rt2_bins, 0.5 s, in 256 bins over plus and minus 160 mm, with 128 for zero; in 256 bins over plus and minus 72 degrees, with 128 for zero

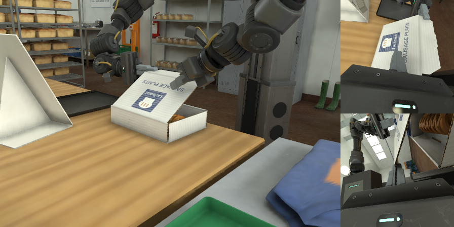R 356 42 145, -64 76 1, -6 -4 -100, 2. L 345 234 139, 40 -71 -58, -87 -49 1, 0. Base. Camera 611 986 305, -31 -90 -30, -95 31 3

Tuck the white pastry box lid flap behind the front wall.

0 130 129 111 166 70 118 255 176 129 105 125 162 126 141 128 128 128
